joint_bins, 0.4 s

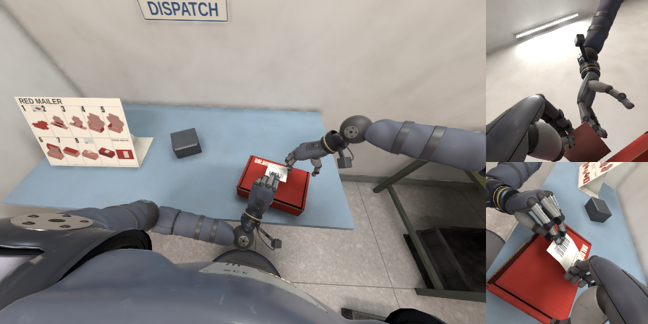R joints 94 42 -113 101 109 -46 -34, 477 -117 932, -7 -15 -99, 11 98 -15, 66, tips 15 7 124, 21 87 125, 4 88 125, -12 88 122, -28 90 109. L joints 23 24 -90 104 -95 -77 103, 420 -25 942, 95 -21 -21, -19 11 -97, 0, tips 13 -39 124, 20 -50 124, 4 -48 124, -10 -43 56, -22 -42 50. Torso joints 738. Base. Camera 120 17 1438, 56 14 -82, 24 -97 0

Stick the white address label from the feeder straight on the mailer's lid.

128 128 128 128 128 128 128 175 128 128 128 128 128 128 128 128 128 128 128 128 128 128 128 130 128 124 127 130 125 129 0 128 128 128 128 128 128 128 128 128 128 128 128 128 128 128 128 128 128 128
